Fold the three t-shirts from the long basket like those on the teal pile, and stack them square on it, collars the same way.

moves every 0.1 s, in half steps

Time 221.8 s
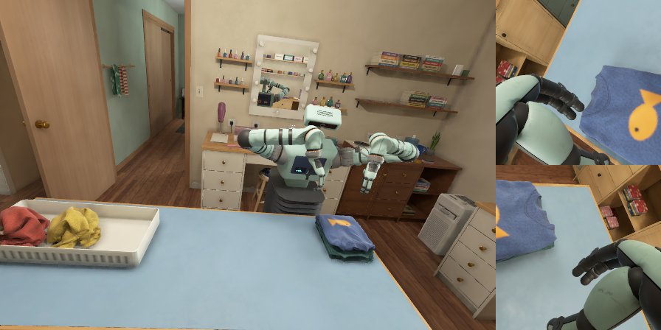C524 R579607466485596522547527416052t512507604i518572605m503572605e507575496 L643609465507597522535477591052t513493604i518428605m503428605e710576511

B499459499
B499455500
B500452500
B500449500
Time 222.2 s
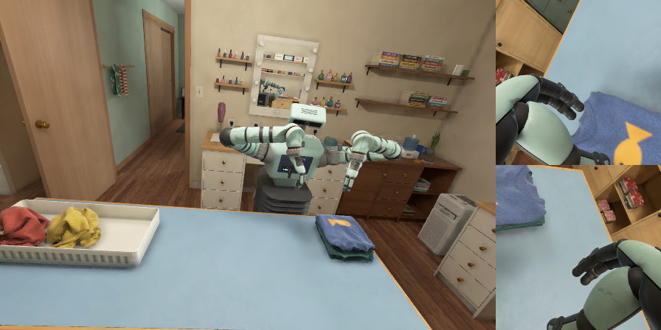C524 R558607465486596522547526416052t512507604i518572605m503572605e487575495 L622609464507597522535477591052t513493604i518428605m503428605e690576510

B499446500
B499443500
B499441499
B498438499
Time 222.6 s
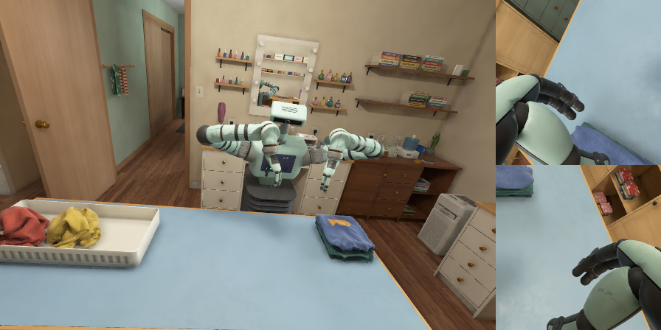C524 R532607464486596522547526416052t512507604i518572605m503572605e462575494 L596609463508597522535477591052t513493604i518428605m503428605e665576509

B498436500
B499434500
B499432499
B499431499
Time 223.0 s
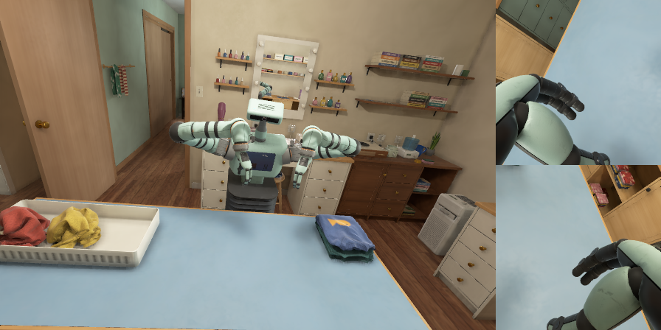C524 R502607463486596522547526416052t512507604i518572605m503572605e432575493 L566609462508597522535476591052t513493604i518428605m503428605e635576508

B499430500
B499428500
B499427500
B499427500
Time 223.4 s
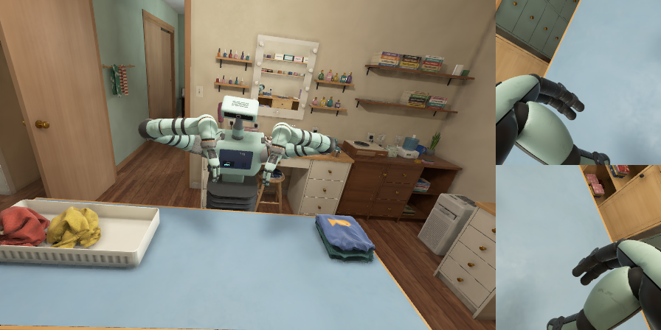C524 R469607461486596522547526416052t512507604i518572605m503572605e400575492 L533609461508597522535477591052t513493604i518428605m503428605e603576506

B498427499
B498427499
B499427500
B499427500
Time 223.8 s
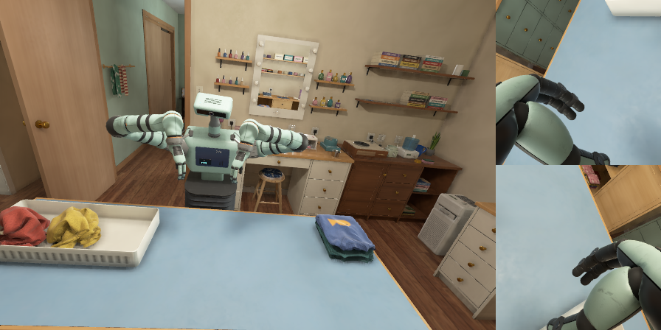C524 R436607460486596522547526416052t512507604i518572605m503572605e367575491 L500609459508597522535477591052t513493604i518428605m503428605e570576505

B499427499
B499428499
B499430500
B498431500
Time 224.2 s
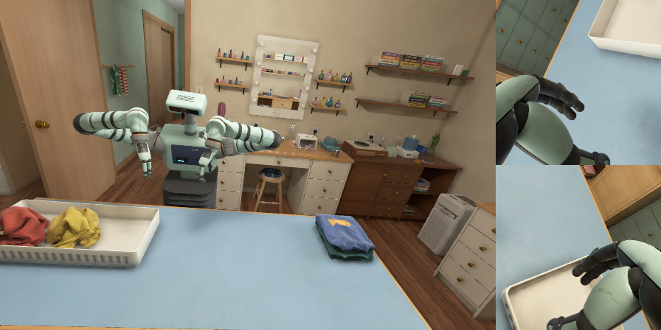C524 R404607459486596522546526415052t512507604i518572605m503572605e334575489 L468609458508597522536476590052t513493604i518428605m503428605e537576504

B498433500
B499435500
B499436499
B499439499
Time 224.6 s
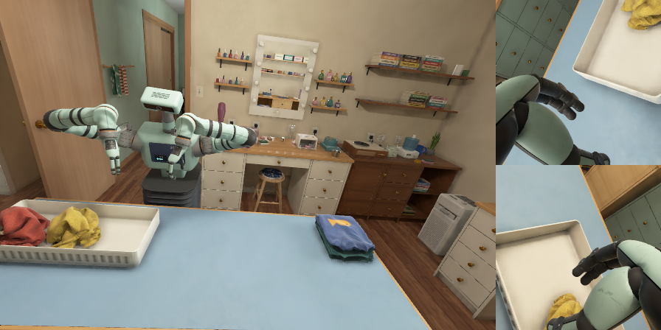C524 R374607458486596522546526415052t512507604i518572605m503572605e305575489 L439609457508597522536476590052t513493604i518428605m503428605e508576503

B499441500
B499443500
B499447500
B499450500
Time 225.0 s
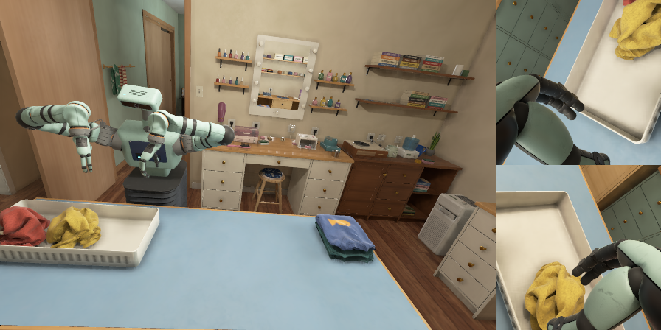C524 R349607457486596522546526415052t512507604i518572605m503572605e279575488 L413609456508597522536476590052t513493604i518428605m503428605e482576502

B499452499
B499456499
B500460500
B500463500
